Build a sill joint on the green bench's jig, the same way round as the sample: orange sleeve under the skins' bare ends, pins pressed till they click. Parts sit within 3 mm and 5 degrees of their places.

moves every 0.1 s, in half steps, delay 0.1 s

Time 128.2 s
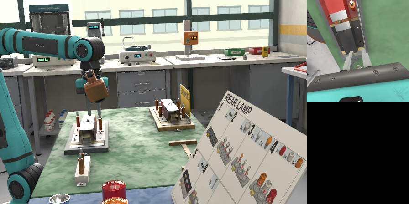C512 R444579576500600501599500511027

R497500405
R499500405
R500500402
R498500404
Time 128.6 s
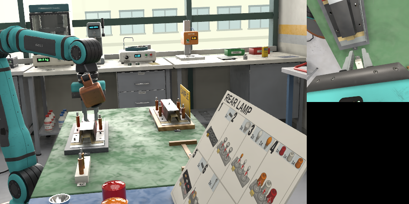C512 R444579559501600501599499511024

R497498405
R495498406499500501504
R495498406
R498500407
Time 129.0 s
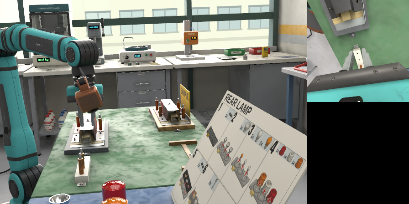C512 R444579542500600500599500511028

R499502408500500500497
R498500409
R497502408
R495510412
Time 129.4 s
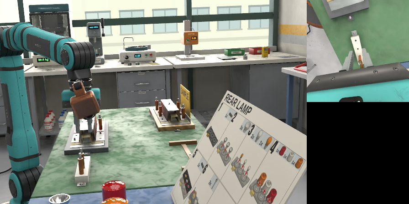C512 R444579526500600501599500511025

R496522422
R495536447
R498542474
R499536493
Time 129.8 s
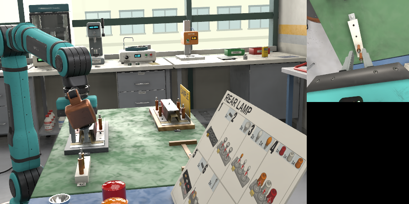C512 R444584513500600501599500511025

R500526500
R499514501
hold
hold
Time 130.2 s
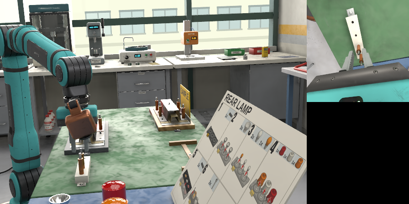C512 R444589512500600501599500511025

hold
hold
hold
R498496504
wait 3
R500500500
R500502497
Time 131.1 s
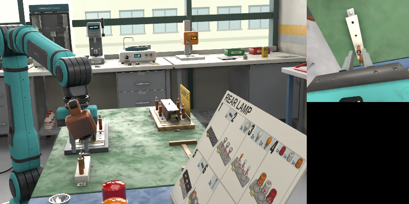C512 R444589512500600501599500511025

R502502496
R503502497
hold
hold
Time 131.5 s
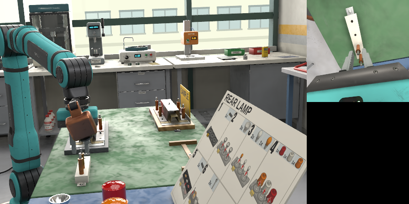C512 R445589511500600501599500511025

R499498501500500500475
hold
hold
hold
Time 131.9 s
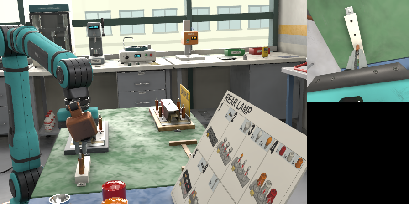C512 R445590511500600501599500511007

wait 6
R500492503
R500486503
R501472501
R501458501
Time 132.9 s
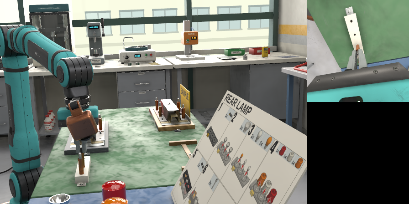C512 R445588511500600501599500511006

R501440501
R500426506
R498420510
R497420517
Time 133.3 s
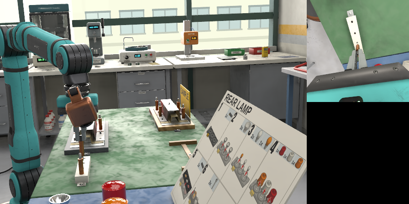C512 R445576512500600500599500511006

R490434534
R487448553
R480468570499498499500
R478484580
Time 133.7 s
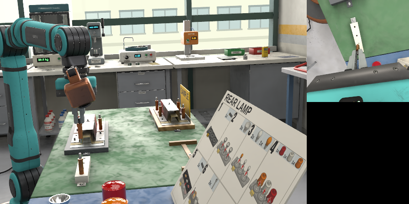C512 R443567519500600500599500512006

R478494583
R478498583
R476502580
R473504580
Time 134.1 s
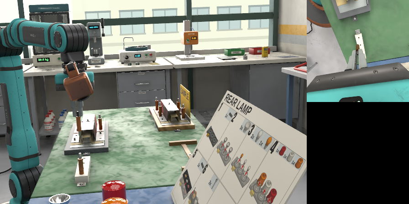C512 R439566534500600500599500512006

R473504580
R477502581
R478500583
R477498584500500500500
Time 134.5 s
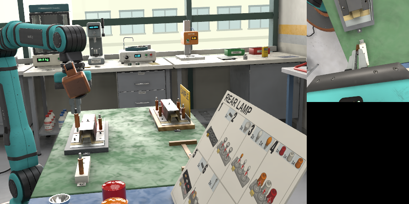C512 R435567548501600500599500512006

R475496585
R477494584
R478494583
R478496580
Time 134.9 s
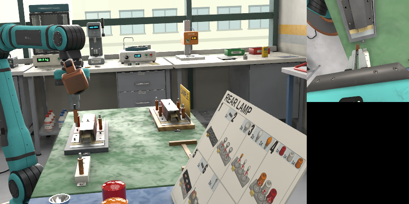C512 R431567563500600499599500512006

R478498580
R478500580
R479500577
R480500573
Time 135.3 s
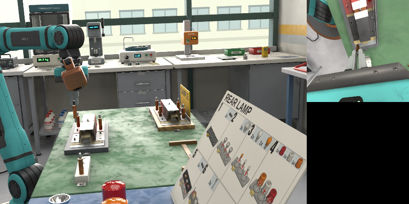C512 R428567577500600499599500512006

R482498574
R482500574
R483514567
R486532556
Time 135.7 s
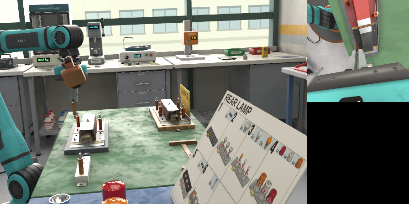C512 R425568590500600499599500512006

R493552537
R498566518500500500500
R498564504
R500554497
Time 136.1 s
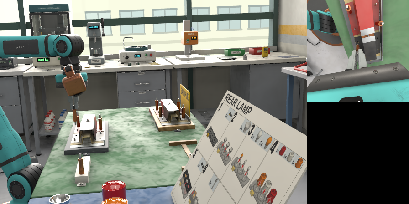C512 R424578594500600499599500512006

R497538497
R497524500
R497512500
hold
